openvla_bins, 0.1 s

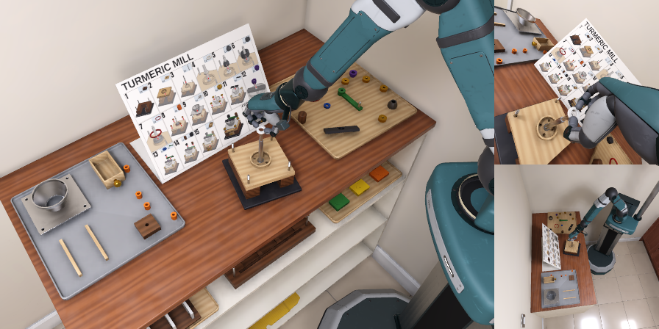R 37 -87 1143, 1 62 78, -78 -48 39, 9, tips 18 30 107, 18 62 108, 6 44 65. Base. Camera 1029, -1 -62 -78

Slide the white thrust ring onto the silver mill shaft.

128 129 129 128 128 128 0 128 128 128 128 128 128 128 128 128 128 128 128
